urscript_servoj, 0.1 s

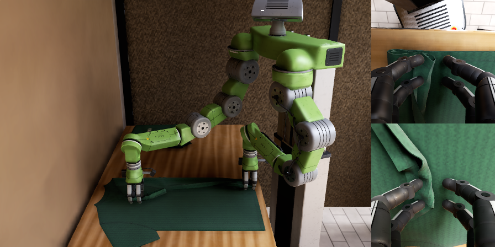R joints -12 27 28 38 142 114 84, 613 -87 825, 0 0 -100, 33 94 0, 27, tips 18 -22 147, 18 21 146, -18 21 147, -18 -21 147. L joints -81 -52 57 98 47 -129 18, 115 -23 824, 0 0 -100, 34 94 0, 26, tips 18 21 147, 18 -21 147, -18 -22 147, -18 21 147. Torso joints 725. Base. Camera 809 1331 1731, -27 -89 -37, -95 30 -3
servoj([-0.2065, 0.4788, 0.4874, 0.6622, 2.4813, 1.9925, 1.4602]) # right
rq_move(201) # right
set_thumb([0.018, -0.022, 0.147]) # right
set_index([0.018, 0.021, 0.146]) # right
set_middle([-0.018, 0.021, 0.147]) # right
set_ring([-0.018, -0.021, 0.147]) # right
servoj([-1.4183, -0.9043, 0.9919, 1.7085, 0.8128, -2.2562, 0.3178]) # left
rq_move(202) # left
set_thumb([0.018, 0.021, 0.147]) # left
set_index([0.018, -0.021, 0.147]) # left
set_middle([-0.018, -0.022, 0.147]) # left
set_ring([-0.018, 0.021, 0.147]) # left
set_torso([0.725])
set_base([0.000, 0.000, 0.0000])

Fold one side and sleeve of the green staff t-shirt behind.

servoj([-0.2273, 0.5229, 0.4503, 0.6395, 2.4957, 1.9672, 1.4942]) # right
set_index([0.018, 0.022, 0.146]) # right
set_middle([-0.018, 0.022, 0.146]) # right
set_ring([-0.018, -0.022, 0.146]) # right
servoj([-1.3892, -0.9406, 0.9776, 1.7503, 0.8031, -2.2436, 0.2803]) # left
set_thumb([0.018, 0.022, 0.147]) # left
set_middle([-0.018, -0.022, 0.146]) # left
set_ring([-0.018, 0.022, 0.147]) # left
